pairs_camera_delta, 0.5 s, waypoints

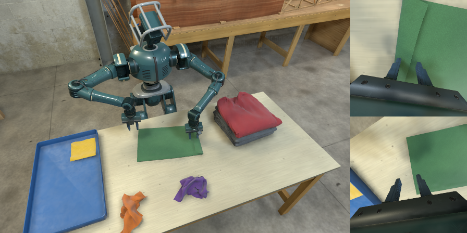R -268 75 1354, 0 71 70, 99 -9 9, 40. L 126 139 1440, 6 70 71, -99 12 -4, 40. Base. Camera 1938, 0 -71 -70

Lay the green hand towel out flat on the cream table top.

R: position x=+0 y=+0 z=-1 rotation rx=+0.0 ry=-0.1 rz=+0.1 | L: position x=+0 y=+6 z=+6 rotation rx=-0.1 ry=+0.1 rz=+0.1 | base forward=+0 left=+0 turn_left=+0.0
